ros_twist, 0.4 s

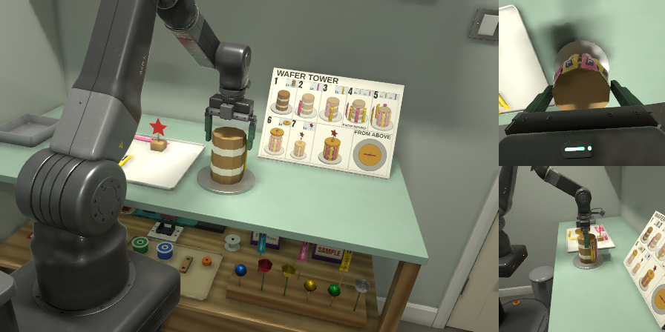R 583 -8 125, 0 0 -100, 12 -99 0, 110. Base. Camera -304 -429 561, 82 33 -46, 41 -91 9

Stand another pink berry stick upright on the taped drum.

twist: {linear: {x: -0.002, y: -0.002, z: 0.063}, angular: {x: 0.00, y: 0.00, z: 0.00}}
gripper: {position: 0.110}
cmd_vel: {linear: {x: 0.000, y: 0.000}, angular: {z: 0.000}}
